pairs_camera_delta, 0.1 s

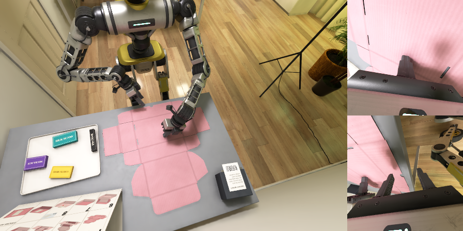R -185 -87 910, 43 57 70, -26 -67 70, 62. L -44 104 836, -46 58 67, 84 4 54, 0. Base. Camera 801, 6 -48 -87

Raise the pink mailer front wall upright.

R: position x=+0 y=+0 z=+0 | L: position x=-10 y=-26 z=+23 rotation rx=+1.1 ry=+0.1 rz=+0.2 grip=+1 | base forward=+0 left=+0 turn_left=+0.0
